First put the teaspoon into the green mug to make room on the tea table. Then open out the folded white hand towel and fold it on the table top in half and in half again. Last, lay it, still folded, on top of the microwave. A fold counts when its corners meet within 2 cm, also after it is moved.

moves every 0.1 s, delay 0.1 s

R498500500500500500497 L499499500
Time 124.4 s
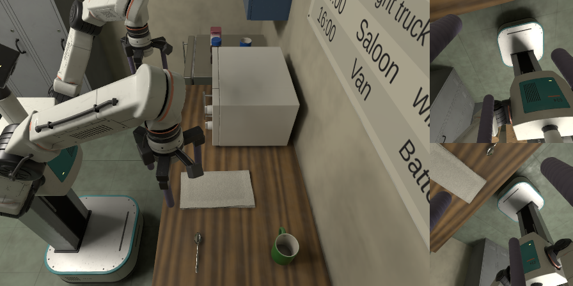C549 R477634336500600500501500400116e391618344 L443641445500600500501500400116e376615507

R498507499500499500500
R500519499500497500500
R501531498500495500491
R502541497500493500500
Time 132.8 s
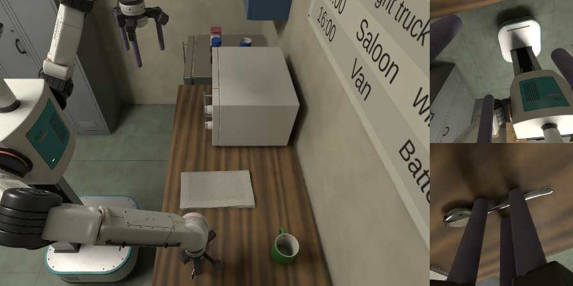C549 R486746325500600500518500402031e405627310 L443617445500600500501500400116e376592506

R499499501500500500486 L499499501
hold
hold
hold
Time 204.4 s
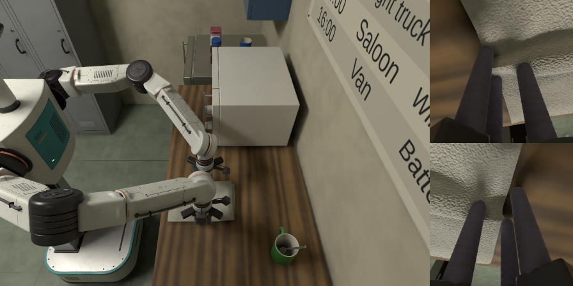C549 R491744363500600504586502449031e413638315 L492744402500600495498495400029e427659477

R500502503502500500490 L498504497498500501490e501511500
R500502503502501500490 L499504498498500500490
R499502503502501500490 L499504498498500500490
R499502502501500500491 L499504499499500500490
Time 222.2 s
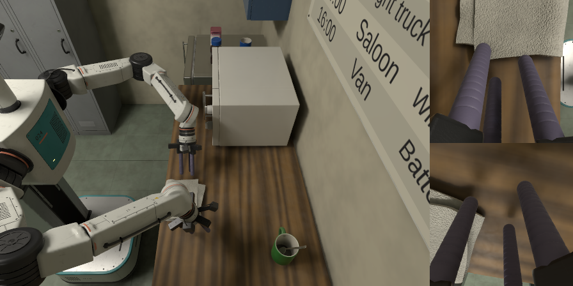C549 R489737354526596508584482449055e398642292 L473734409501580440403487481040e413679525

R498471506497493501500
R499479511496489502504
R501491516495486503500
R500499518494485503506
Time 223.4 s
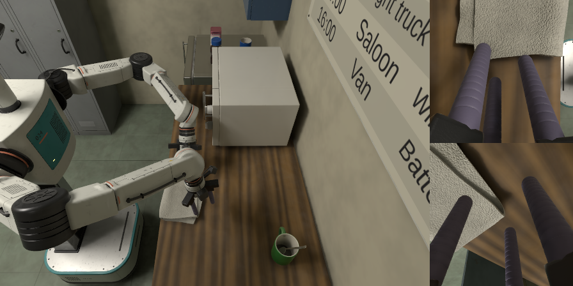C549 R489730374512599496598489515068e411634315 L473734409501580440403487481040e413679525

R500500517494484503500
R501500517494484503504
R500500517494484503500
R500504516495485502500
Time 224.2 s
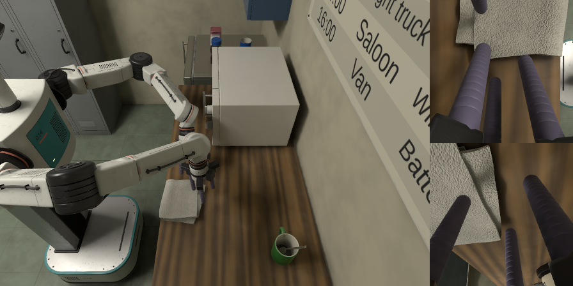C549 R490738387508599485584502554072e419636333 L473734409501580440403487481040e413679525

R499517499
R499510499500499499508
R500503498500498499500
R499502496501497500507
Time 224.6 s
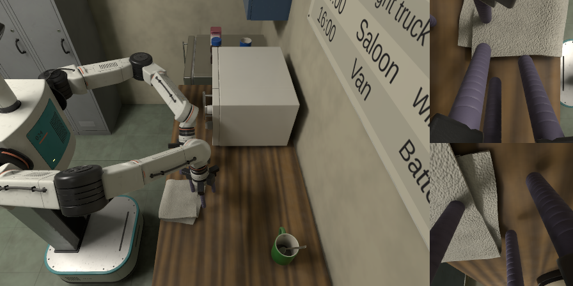C549 R491742386509599485583501556080e420639333 L473734409501580440403487481040e413679526

R500502495501497500500
R500502495500497499507
R501501495500497499500
R500501495501497500508
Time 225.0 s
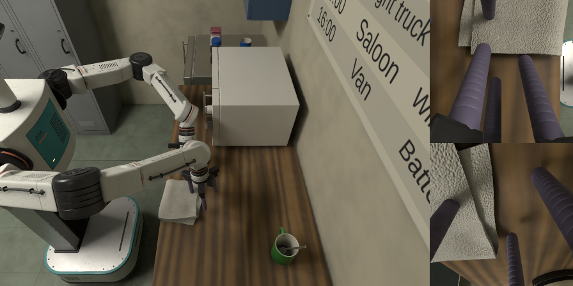C549 R491742385510599487580500559093e420639330 L473734409501580440403487481040e413679525

R501502495
R500502495500498499507
R501501495500497499500
R500502496
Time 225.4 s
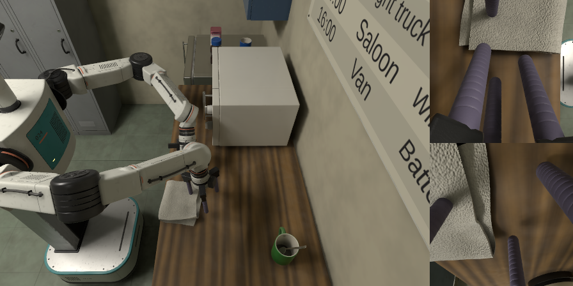C549 R492742383510599488578499562106e419639329 L473734409501580440403487481040e413679525

hold
hold
hold
R499492498
R500482498500499499490
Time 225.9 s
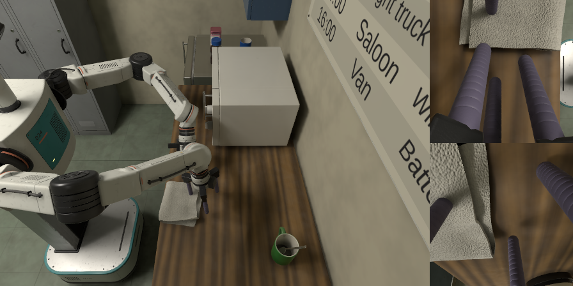C549 R492741383510599488578500562106e419639329 L473734409501580440403487481040e413679525

R504478502501496499490
R509480506502492499460
R515490509504488499466
R517501511504486499460
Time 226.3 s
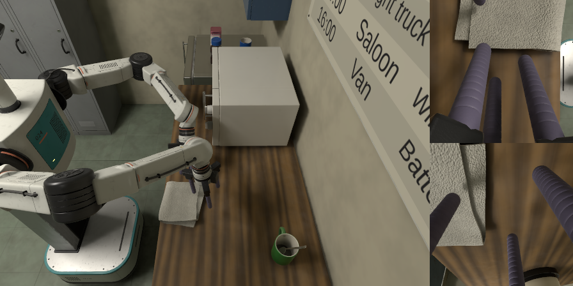C549 R496734385512599493570496571085e418637328 L473734409501580440403487481040e413679526

R513510508503490499470
R507513505502494499500
R502508502
hold
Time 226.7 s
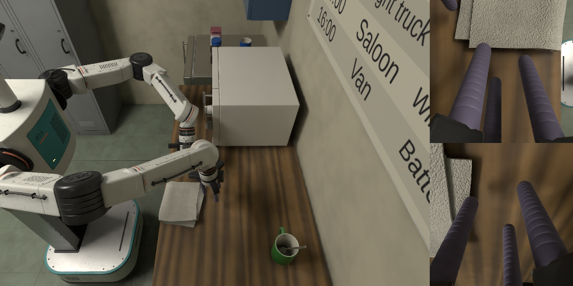C549 R501739388513599497562494578055e421642329 L473734409501580440403487481040e413679526

hold
hold
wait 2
R499500499
hold
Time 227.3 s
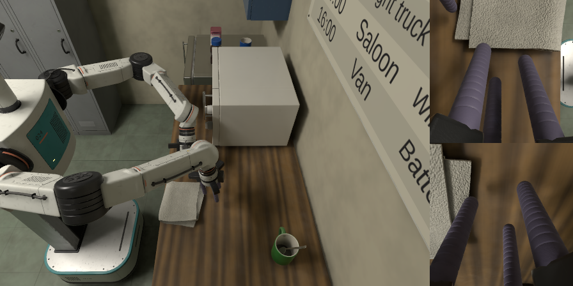C549 R501739388514599497562494578055e420642329 L473734409501580440403487481040e413679526

R499500499
hold
hold
hold
L486499499
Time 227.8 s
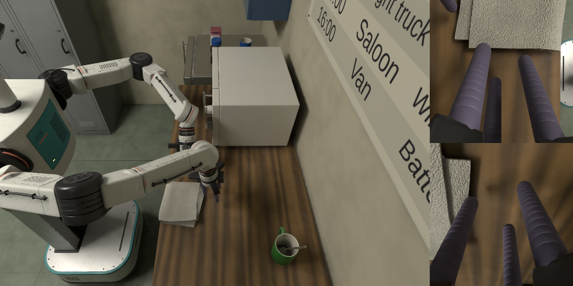C549 R501739388514599497562494578055e421642329 L473734409501580440403487481040e413679526

L471500498e494501509
L459500498e491500513
L451501496e489501515
L449502496e490500513
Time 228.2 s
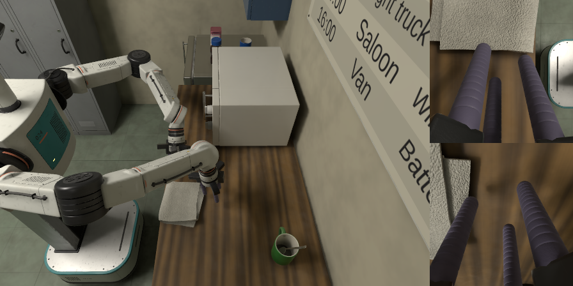C549 R501739388514599497562494578055e421642329 L457734408502580440403487481040e408679532

R499500500 L452503494e493499509
R497504500 L463507485e501504498
R495508500 L475512476
R494511499501501499500 L485515472
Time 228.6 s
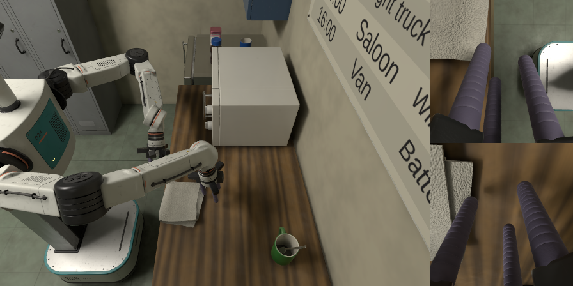C549 R499741388514599497562494578055e421643329 L440738401502580440403487481040e408679532

R494510499 L493515474
R494506500 L502510485
R493502501500501500500 L507504495
R493500501500500500500 L505501500
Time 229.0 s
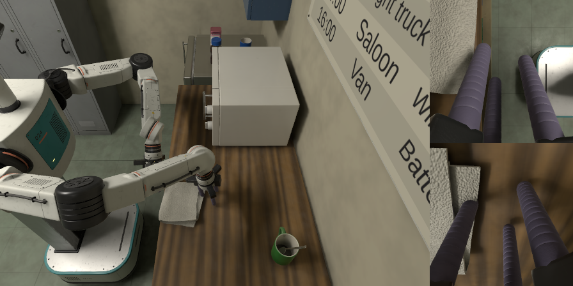C549 R497744388514599498563493577055e421644327 L441743394501580440403487481040e412681526

R494499501500498500500 L502499501
R495499501500498500500
R495498501500498500500 L500499500
R494499501500498500500 L500500500
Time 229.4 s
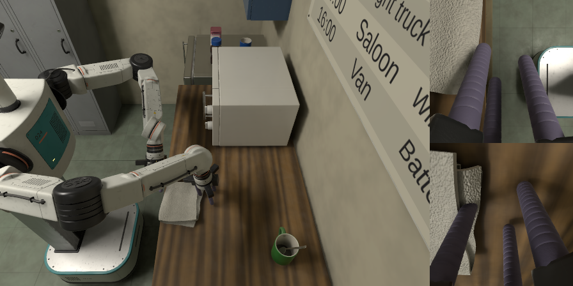C549 R495744388514599498561493579055e420643326 L442743394501580440403487481040e412681526

R494499501500498500500e500498502 L500499500
hold
hold
hold
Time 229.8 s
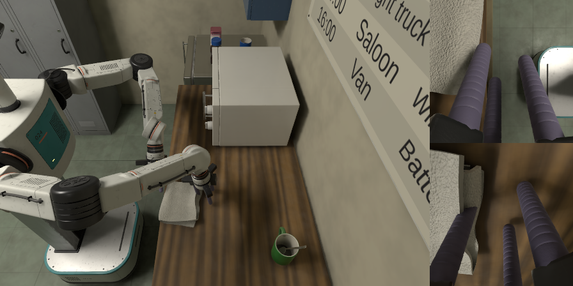C549 R494744388514599499560493580055e420642326 L442743394501580440403487481040e412681526

hold
hold
L499499499
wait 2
L499500500
hold
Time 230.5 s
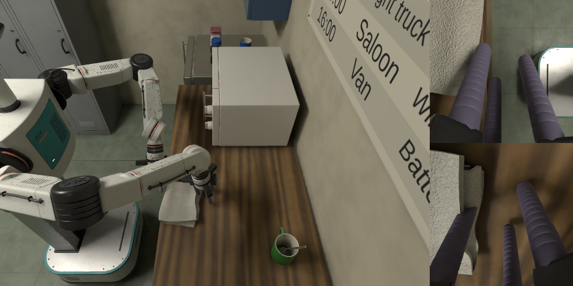C549 R494744388514599499560493580055e420642326 L442743394501580440403487481040e412681526

hold
hold
R504493500
R509486500501501500500
R504477501505503500500
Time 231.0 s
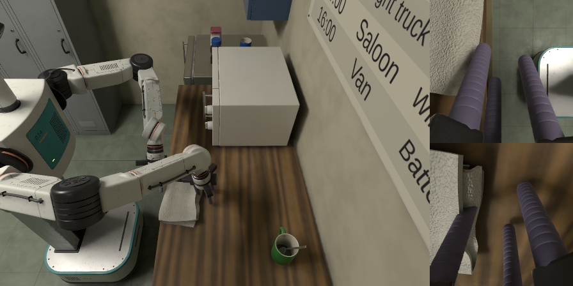C549 R496743389514599499560492580055e420641327 L442743394501580440403487481040e412681526

R494471503509506501500
R486474506511508501500
R481484510513508501500
R478492514514509501500
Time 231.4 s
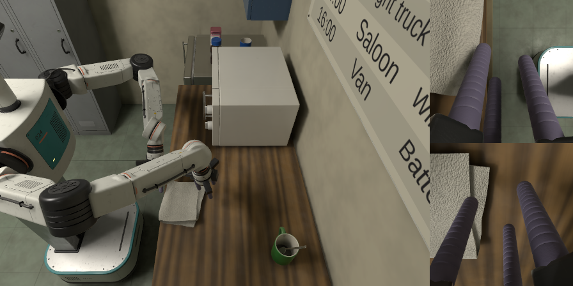C549 R492732391514598511567483572055e415640317 L442743394501580440403487481040e412681526

R476497515514509501500 L500499500
R475499515514509501500 Le500505499
R475498515514509502500
R476499515514509502500
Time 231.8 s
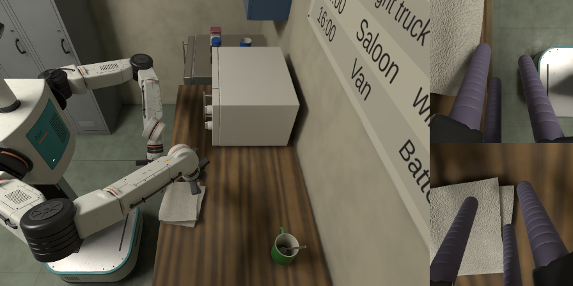C549 R482731397515594530577470556055e410644305 L442743394501580440403487481040e412682526

R478502514513508501500
R485511509509505501500
R492518504504502501500
R497518502
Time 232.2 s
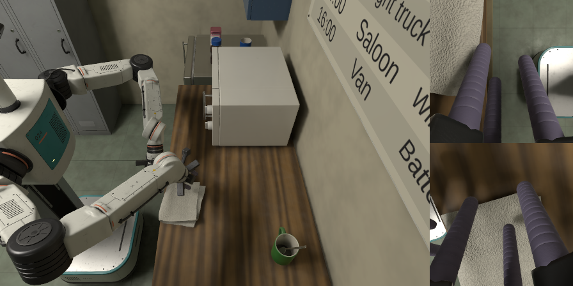C549 R474734402517589543583463543055e407649299 L442743394501580440403487481040e412682526

R499512501
R498505500
R496501500500500499500
R495501500
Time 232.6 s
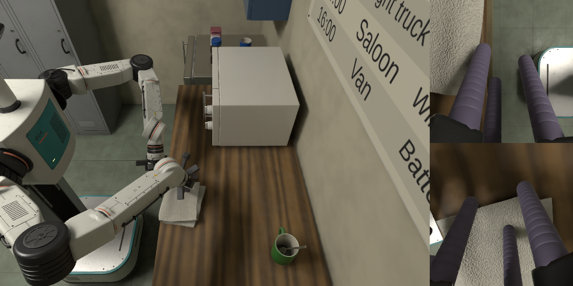C549 R474739402517588543583463543054e407651299 L442743394501580440403487481040e412682525

R494501501
R494501501
R495500501
R496500500
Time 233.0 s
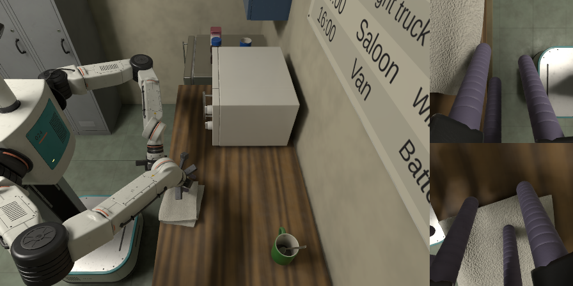C549 R472739402517588543583463542054e407650299 L442743394501580440403487481040e412682525

hold
hold
R497501500 L500500500
R495501500 L500501501
R494500500 L500501501
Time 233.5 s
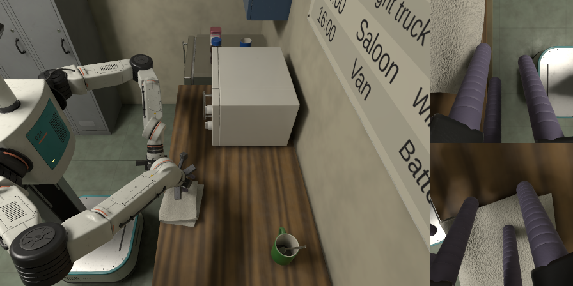C549 R472739402517588544583463542054e407650298 L442743394501580440403487481040e412682526

R495500500 L500501501
R496501500
R497501500
hold
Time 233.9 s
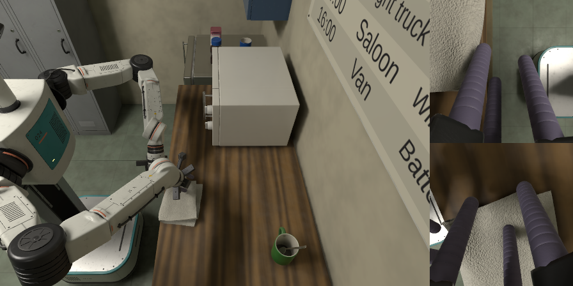C549 R471739402518588544583463542054e406650298 L442743394501580440403487481040e412682526

hold
R497491500 L495494510
R497482500 L492489521
R497477501 L497487533e482496525
R494477500500500501504 L506488541e478497528
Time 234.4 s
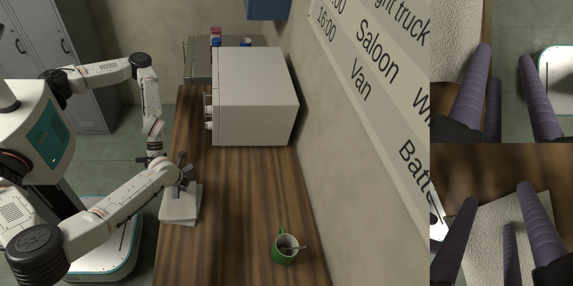C549 R470734402517588544583463542055e405647297 L440741400501580440403487481040e407680533

R484486495499500505500 L515490543e479495525
R476496491498500507507 L523492538e484497518
R474503491498500506500 L534495527e495502505
R478508492498499505500 L542497516e507503492
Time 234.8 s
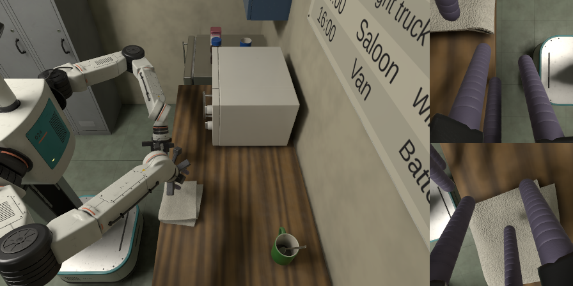C549 R463729400511590542585469543062e401645294 L449737418501580440403487481040e400679541

R490511494499499502500 L546499509e513502486
R501512498499500499500 L544500506e515503483
R505511500 L534500505e513504484
R506508501500500501497 L523499504
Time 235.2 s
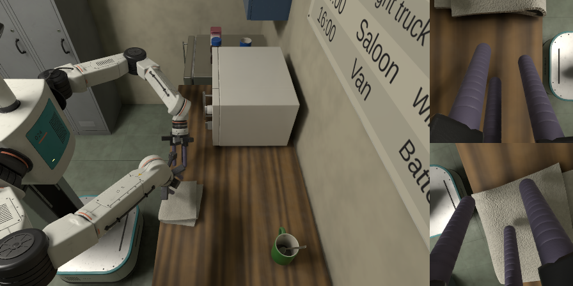C549 R460734398509591540585472544062e402647294 L469737422501580440403486481040e405680535

R505506500501500502500 L511499502
R505505499500500503496
R504505499500500503500
R503506500500500503500
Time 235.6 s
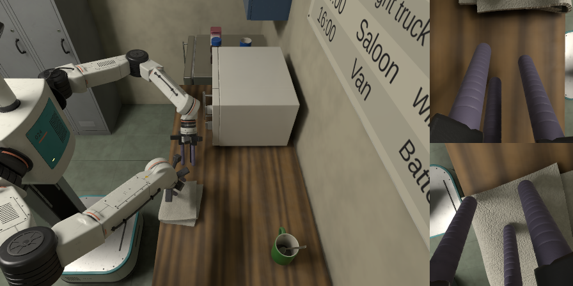C549 R463738398506591540586475544058e404649296 L473737423501580440403487481040e406680534

R503506500500500502500
R502506500500500502505
R502503500500501501500
R503501501500502500512
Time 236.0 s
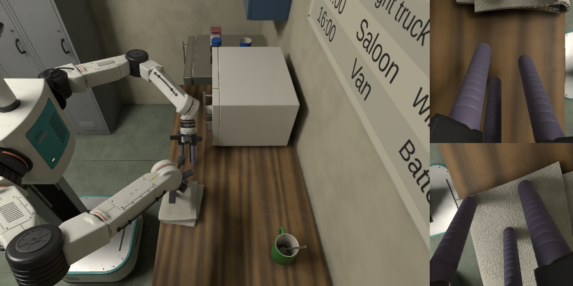C549 R464740398502591541587478544061e406650298 L473737423501580440403487481040e406680534

R504501501500503500500
R504501500500503500507
R503501500
R503501500500502500508
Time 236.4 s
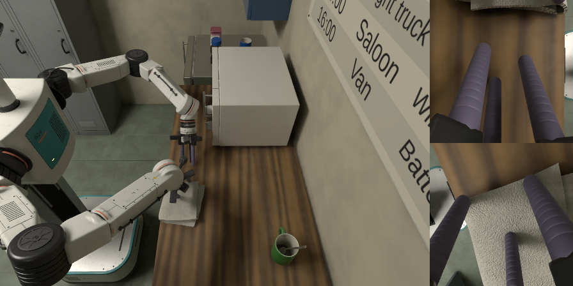C549 R466740398504591540589479540074e406650298 L473737423501580440403487481040e406680534

R504500501
R503501500500501499500
R502501500500501499500
hold
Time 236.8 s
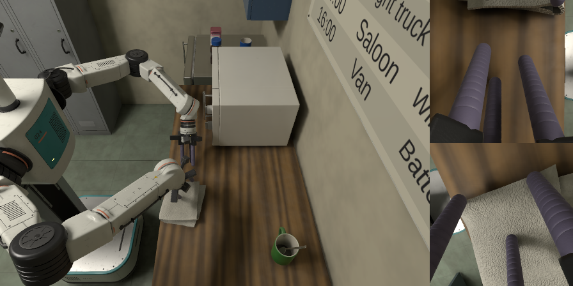C549 R467740398505591540590478539081e407650299 L473737423501580440403487481040e406680534

hold
R499501500
R499499500 L499497500501500499500
R499490500 L494489501505501497500
R501481498 L488480501509502494500
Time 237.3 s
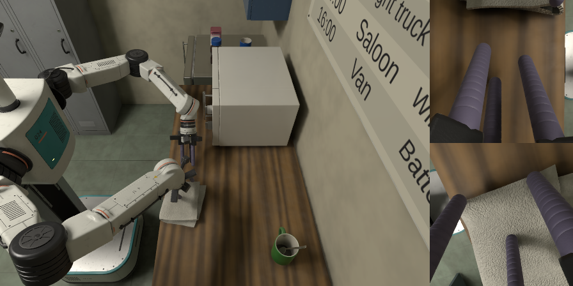C549 R467739398505592540590478538082e406649299 L473736423502581441403488481040e406678534

R507478487 L484477496512502492500
R514482474 L482480488513501492507
R520491466 L483490474513502492500e518480475
R523499463 L484501463513502492512e524484463
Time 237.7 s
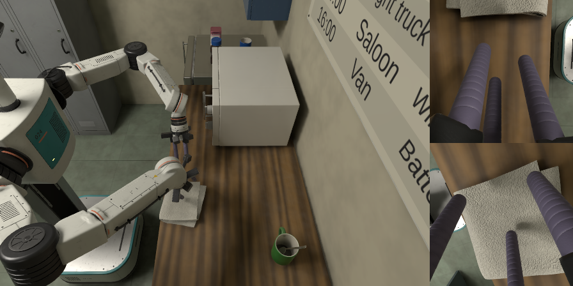C549 R472731391505591540590478538082e403648295 L466727420511589456402503482040e410667530

R523502462 L484506458512502493500e525484457
R523501462 L483505457512501493505e524484452
R522500464 L482506458512501492500
R520500466 L483506458511502492505
